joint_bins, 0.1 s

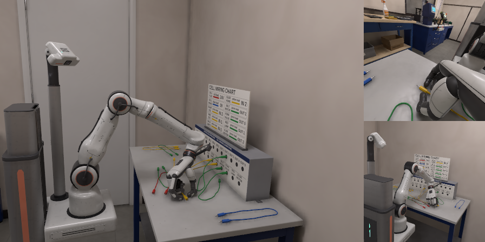R joints 6 19 104 -66 110 144, 471 -203 -2, 8 -41 -91, -98 -21 0, 8, tips 25 45 154, 25 88 156, 9 62 105, -14 57 94, -30 55 85. Torso joints 284. Base. Camera 37 -1193 573, 37 91 -20, 93 -37 4

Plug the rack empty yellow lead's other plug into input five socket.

128 128 128 128 128 128 3 128 128 128 128 128 128 128 128 128 128 128 128 128 128 128 128 128 128 128
